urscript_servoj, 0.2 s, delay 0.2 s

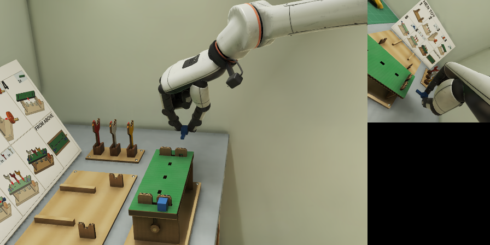R joints 23 -11 116 1 38 -49, 556 -187 146, 8 -27 -96, 100 7 6, 2, tips 20 49 177, 23 80 178, 9 64 89, -14 61 79, -31 60 72. Torso joints 316. Base. Camera 301 630 534, 27 -87 -41, -96 -29 -1
servoj([0.4041, -0.1990, 2.0271, 0.0146, 0.6694, -0.8554])
rq_move(251)
set_thumb([0.020, 0.049, 0.177])
set_index([0.023, 0.080, 0.178])
set_middle([0.009, 0.064, 0.089])
set_ring([-0.014, 0.061, 0.079])
set_little([-0.031, 0.060, 0.072])
set_torso([0.316])
set_base([0.000, 0.000, 0.0000])

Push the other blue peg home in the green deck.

servoj([0.3444, -0.2341, 2.0844, -0.0448, 0.6465, -0.7509])
rq_move(255)
set_thumb([0.023, 0.068, 0.171])
set_index([0.026, 0.062, 0.171])
set_ring([-0.014, 0.062, 0.079])
set_little([-0.030, 0.059, 0.072])
